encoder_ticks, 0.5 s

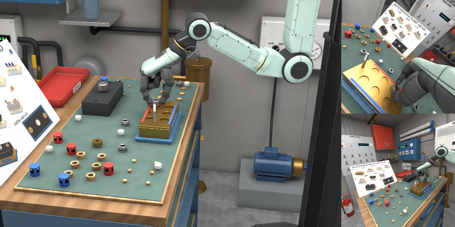R joints -1 -5 125 -5 -82 7, 521 8 87, 1 0 -100, 99 -12 1, 10, tips 20 36 148, 21 75 150, 8 54 76, -14 51 67. Torso joints 761. Base. Camera 672 1443 720, -12 -90 -43, -99 13 1
2039,1986,3475,1994,1110,2127,10,20,36,148,21,75,150,8,54,76,-14,51,67,761,0,0,2048

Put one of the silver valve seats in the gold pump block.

2040,1983,3466,1994,1123,2127,0,20,45,146,23,65,147,8,53,77,-14,51,68,761,0,0,2048
